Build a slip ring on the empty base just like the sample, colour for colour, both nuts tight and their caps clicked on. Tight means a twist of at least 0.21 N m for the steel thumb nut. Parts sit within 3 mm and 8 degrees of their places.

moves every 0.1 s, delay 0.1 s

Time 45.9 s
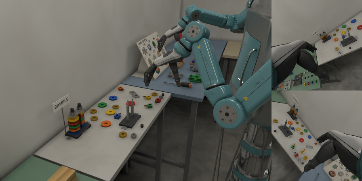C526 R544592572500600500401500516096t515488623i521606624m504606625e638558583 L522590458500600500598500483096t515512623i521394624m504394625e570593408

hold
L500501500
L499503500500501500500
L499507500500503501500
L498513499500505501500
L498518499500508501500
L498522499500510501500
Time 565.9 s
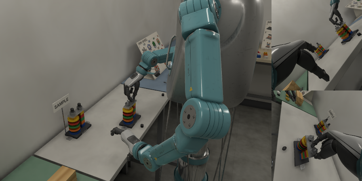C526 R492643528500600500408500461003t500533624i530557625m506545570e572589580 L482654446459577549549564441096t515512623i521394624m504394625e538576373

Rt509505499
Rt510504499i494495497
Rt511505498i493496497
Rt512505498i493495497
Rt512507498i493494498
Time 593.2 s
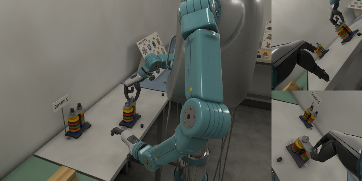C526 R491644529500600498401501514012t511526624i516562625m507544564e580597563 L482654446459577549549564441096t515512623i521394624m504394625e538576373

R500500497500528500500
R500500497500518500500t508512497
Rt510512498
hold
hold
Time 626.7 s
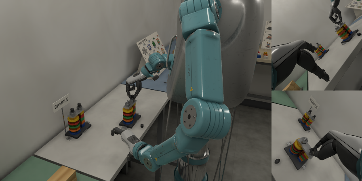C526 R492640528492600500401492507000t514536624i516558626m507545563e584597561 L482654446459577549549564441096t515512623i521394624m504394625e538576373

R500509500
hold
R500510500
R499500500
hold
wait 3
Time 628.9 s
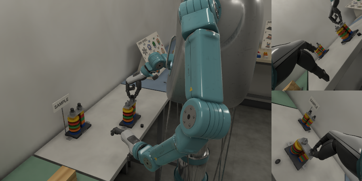C526 R492640528493600500400493507002t514534624i517558626m507545563e584597561 L482654446459577549549564441096t515512623i521394624m504394625e538576373

hold
R500499501i502485494
hold
hold
R501499501
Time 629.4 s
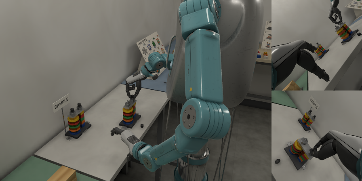C526 R492640528493600500400493507003t515534624i517558626m507545563e584597561 L482654446459577549549564441096t515512623i521394624m504394625e538576373

hold
R500499501
hold
hold
Rt502508498i501492498
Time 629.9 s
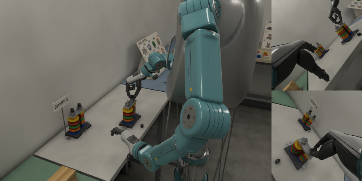C526 R492640528493600500400493507002t515534624i517558626m507545563e584597561 L482654446459577549549564441096t515512623i521394624m504394625e538576373

Rt499500500i500500501
Rt500499500i500501500
Rt500499499i500501499
Rt500498500i500502499
Rt500498500i500503500
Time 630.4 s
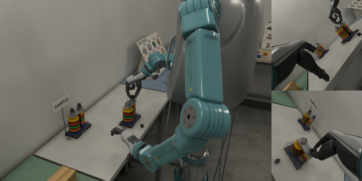C526 R492639528493600501401493507006t515532624i517560626m507545563e584597561 L482654446459577549549564441096t515512623i521394624m504394625e538576373

Rt500492500i499509500m500499504
Rt500493500
Rt500495500m500499507
Rt500499500i499501500m500500506
Rm500500506
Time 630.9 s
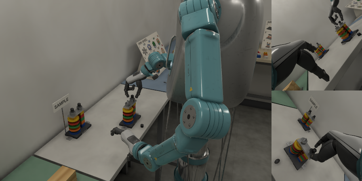C526 R492639528493600501401493507017t515525624i516569626m507543569e584597561 L482654446459577549549564441096t515512623i521394624m504394625e538576373

Rm500499503
Rm500500502
hold
Rm500501501
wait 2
R500494500
R500488500500499500500
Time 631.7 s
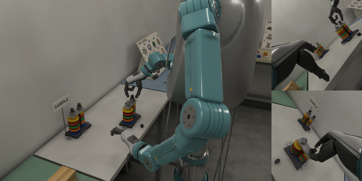C526 R492639528493600500401493507017t515525624i515569626m507544574e584597561 L482654446459577549549564441096t515512623i521394624m504394625e538576373

R501483499500498500500
R502482496500495500500
R505488492500490499500
R508495488501486498500
R510499486501483498500
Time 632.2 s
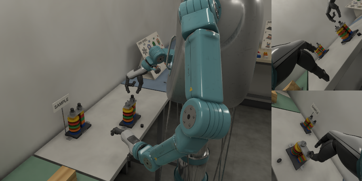C526 R493632526493600500400493496017t515525624i515569626m507544574e583596564 L482654446459577549549564441096t515512623i521394624m504394625e538576373

R511500484500482498500
R511501484500482498500
R510501485500481498500
R510502486500481498500
R511502485500482498500
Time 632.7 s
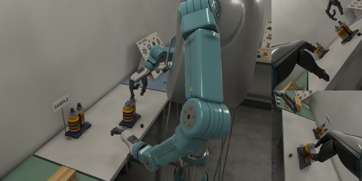C526 R499632518497600500407497464017t515525624i515569626m507544574e581594571 L482654446459577549549564441096t515512623i521394624m504394625e538576373

R511504485501482498500
R510509485501482498500
R508523488500484498500
R506536491500486499500
R504543494500490500500
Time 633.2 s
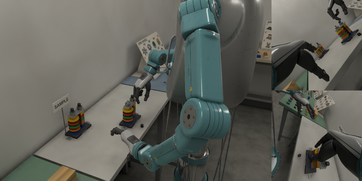C526 R504637511500600501421500439017t515525624i515569626m507544574e576592575 L482654446459577549549564441096t515512623i521394624m504394625e538576373

R503543495499493500500
R502539497
R500532499500499500500
R499526500
R499521501
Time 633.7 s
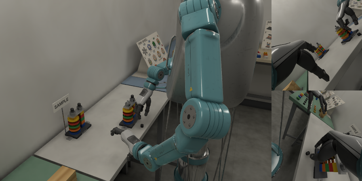C526 R505659509500600500428500430017t515525624i515569626m507544574e575593572 L482654446459577549549564441096t515512623i521394624m504394625e538576373

R498516500
R499511500
R499505500
hold
R500500500
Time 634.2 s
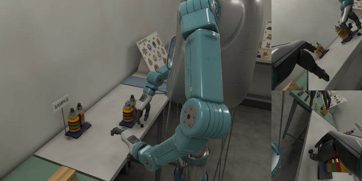C526 R505665509500600500428500430017t515525624i515569626m507544574e574594570 L482654446459577549549564441096t515512623i521394624m504394625e538576373

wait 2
R499501500
R499503499
R499505498500499500500
R499507498
R499508499
R499507499
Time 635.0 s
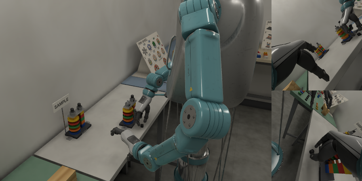C526 R504668509500600500429500430017t515525624i515569626m507544574e573594569 L482654446459577549549564441096t515512623i521394624m504394625e538576373

R500506500
R500505500
hold
R499502499
hold
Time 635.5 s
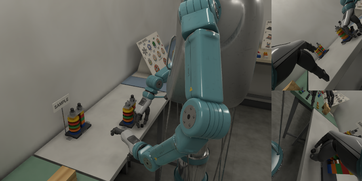C526 R504670508500600501429500430017t515525624i515569626m507544574e572595568 L482654446459577549549564441096t515512623i521394624m504394625e538576373

R500501500
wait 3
Rt500503500i500496500
Rt500505500i500493500
Rt500505500i500493500
Rt500505500i500493500
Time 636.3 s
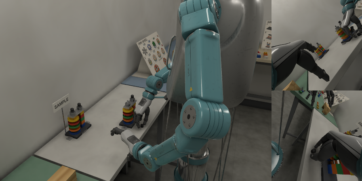C526 R504671508500600500429500430013t515527624i515565626m507544574e572595568 L482654446459577549549564441096t515512623i521394624m504394625e538576373

Rt500504500i501493500
Rt500504500i501493500
Rt501501500i501496499
R500501500t501506498i501493497m500500499
Rt501509497i501491496m500500497
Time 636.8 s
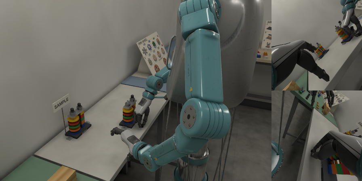C526 R504671508500600500429500430005t515531625i516558627m507544574e572595568 L482654446459577549549564441096t515512623i521394624m504394625e538576373

Ri501492497
Rt500510498i501492498m500500497
Rt500509498m500500497
Rm500500497
hold
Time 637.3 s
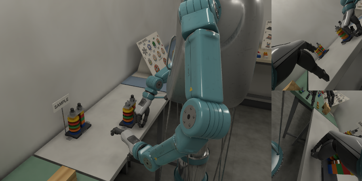C526 R504671508500600500429500430004t515532624i516558626m507544570e572595568 L482654446459577549549564441096t515512623i521394624m504394625e538576373

Rt501508498i502491497m500500497
hold
R500498500
R500496500i501491497m500500497
R500492500
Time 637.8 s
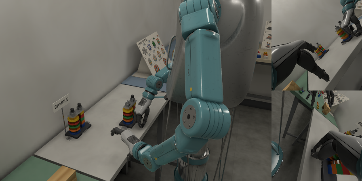C526 R504670508500600500429500430004t515532624i517557626m507544566e572595568 L482654446459577549549564441096t515512623i521394624m504394625e538576373

R501488500
R501484500m500501498
R500481501
R499477501
R499472501499501499500
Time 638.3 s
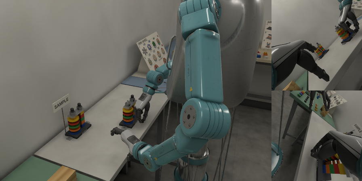C526 R504663509500600501429500430005t515532625i516557626m507545563e573594570 L482654446459577549549564441096t515512623i521394624m504394625e538576373

R500468502500502499500
R500465502500505500500
R499463501500509500500
R497463501500513500500
R494466502500515500500
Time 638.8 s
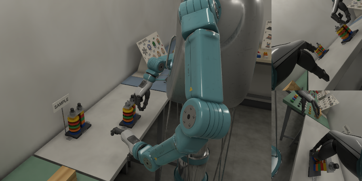C526 R504645509500600500422500437005t515532625i516557626m507545563e576593573 L482654446459577549549564441096t515512623i521394624m504394625e538576373

R490472504500516500500
R486480506500515499500
R482488508500514500500
R479494508500513500500
R478500508501512500500
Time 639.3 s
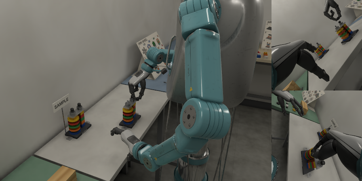C526 R497634512501600499408500460005t515532624i516557626m507545563e576595567 L482654446459577549549564441096t515512623i521394624m504394625e538576373

R479502508501510500500e488501493
R483502508500508500500
R486501507500507500500
R488501505500506500500
R492503503500504500500
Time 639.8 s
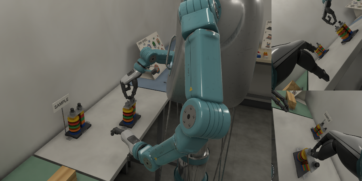C526 R487634516501600499403501476005t515532624i516557626m507545563e570596563 L482654446459577549549564441096t515512623i521394624m504394625e538576373

R496504501500502501500
R498503500
R500502500
hold
hold
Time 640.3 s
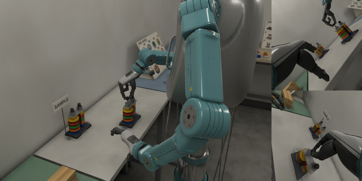C526 R486635517500600499402500479005t515532624i516557626m507545563e569596562 L482654446459577549549564441096t515512623i521394624m504394625e538576373

R500500500501500499500
R500501499
R500501498502500499500
R500502499502500499500
R500502499
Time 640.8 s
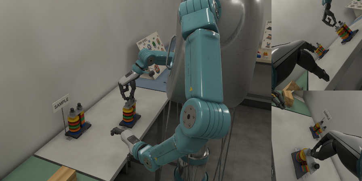C526 R486636516501600501402502479005t515532624i516557626m507545563e569596561 L482654446459577549549564441096t515512623i521394624m504394625e538576373

R500502500501500499500
hold
R500501500
R500501500
hold
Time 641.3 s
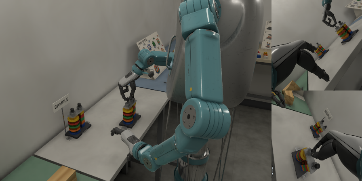C526 R486637516503600503402503479005t515532624i516557626m507545563e568596561 L482654446459577549549564441096t515512623i521394624m504394625e538576373

R500501500
R500502500t502509497i501492497
R500502500
R500502500
R500502500
R500502500
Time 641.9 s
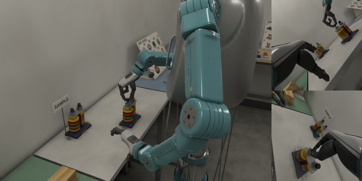C526 R486637516503600503402503479004t516532624i516558626m507545563e568596561 L482654446459577549549564441096t515512623i521394624m504394625e538576373

R500502499
R500502499
R500502499
R500502500
R500502500
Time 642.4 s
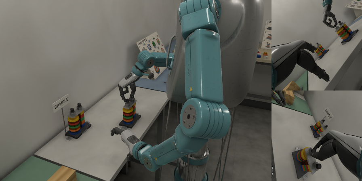C526 R486639516503600503402503479004t516532624i516558626m507545563e568596560 L482654446459577549549564441096t515512623i521394624m504394625e538576373

hold
R500502500
hold
hold
hold
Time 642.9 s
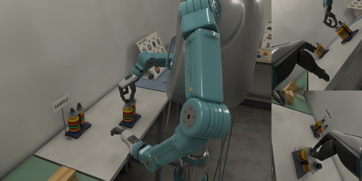C526 R486639516503600503402503479004t516532624i516557625m507545563e569596560 L482654446459577549549564441096t515512623i521394624m504394625e538576373

Rt501515495i503485495m500500501
Rt502524491i505477490m500499502
Rt502528488i505473487m500500501
hold
Rt503527489m500500499
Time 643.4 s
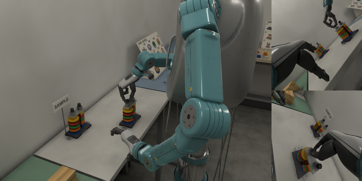C526 R486639516503600503402503479002t515534623i516557625m507545564e569596560 L482654446459577549549564441096t515512623i521394624m504394625e538576373

R500501500i505473487
hold
hold
R500502500
R501502499
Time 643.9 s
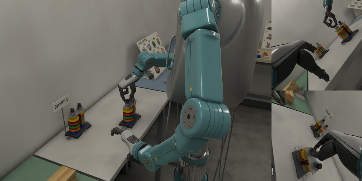C526 R486639516503600503402503479002t514534624i517557626m507545563e569596560 L482654446459577549549564441096t515512623i521394624m504394625e538576373

hold
R501502500
R500503500t506527489
hold
R500503500
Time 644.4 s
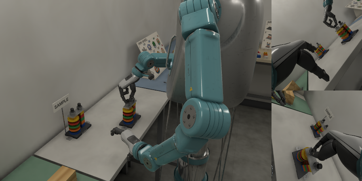C526 R486639516502600503402503479002t514534623i517556625m507545563e569596560 L482654446459577549549564441096t515512623i521394624m504394625e538576373

R500504500
R500504501
R501504501
hold
R501505500
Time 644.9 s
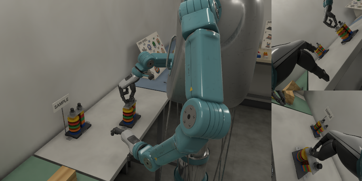C526 R486640516502600503402503479002t514534624i517556625m507545563e569596560 L482654446459577549549564441096t515512623i521394624m504394625e538576373

hold
R501505500
hold
R502506501
hold
Rt507527489
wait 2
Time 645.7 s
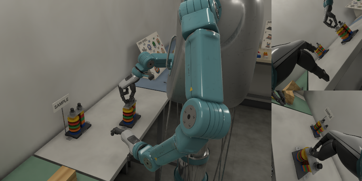C526 R486640516502600502402502479002t515534624i517556625m507545563e569596561 L482654446459577549549564441096t515512623i521394624m504394625e538576373

R502504500t506525490i504476489
R502503499t506523491i504478490
R501503499t505521492i503479491
R501502500t505520493i504480492
R501501500i503481492
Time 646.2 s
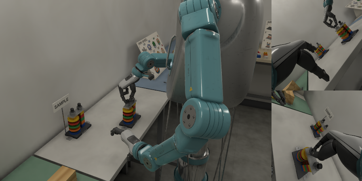C526 R486640516502600503402503479002t515533624i516556625m507545563e569596560 L482654446459577549549564441096t515512623i521394624m504394625e538576373

R501501499t504519494
R501500499i503481493
Ri503482493
hold
R500500499
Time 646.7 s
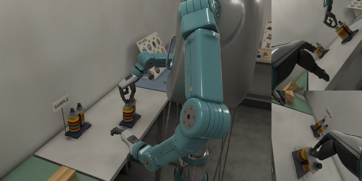C526 R486640516502600503402503479003t516533624i516557626m507545563e569596561 L482654446459577549549564441096t515512623i521394624m504394625e538576373

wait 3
R500499499
hold
R500498499
hold
hold
R500498499
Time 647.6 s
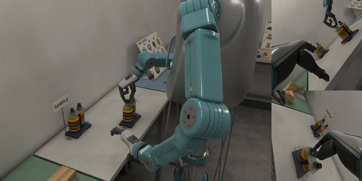C526 R486639516503600503402503479003t516533624i516557626m507545563e569596560 L482654446459577549549564441096t515512623i521394624m504394625e538576373

Rt503518494
hold
hold
R500500500
hold
hold
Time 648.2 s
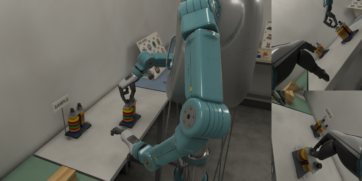C526 R486639516502600503402503479003t516533624i516557626m507545563e569596561 L482654446459577549549564441096t515512623i521394624m504394625e538576373

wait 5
Rt501513496i502487496
Rt500504499i500496499
Rt500499500i500501500
Rt500499500i500501500
Rt501498500i500502500
Rt501498500i500502500
Rt500494500i499508499m500500502
Rt499491500i499511499m500500504
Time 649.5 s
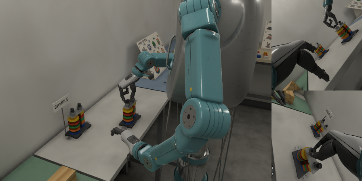C526 R486639516503600503402503479007t516530625i516560626m507545563e569596561 L482654446459577549549564441096t515512623i521394624m504394625e538576373

Rt499494500m500499504
Rm499499507
Ri500501500m499500506
Rm500500506
Rm500500502
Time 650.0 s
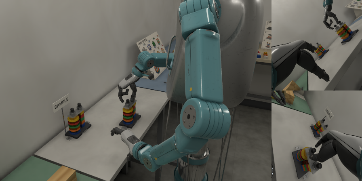C526 R486639516503600503402503479019t516523625i515571625m506543570e569596561 L482654446459577549549564441096t515512623i521394624m504394625e538576373

Rm500500502
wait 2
R500495500
R500488500
R502481501
R504478502500501500500t499498500i500502500
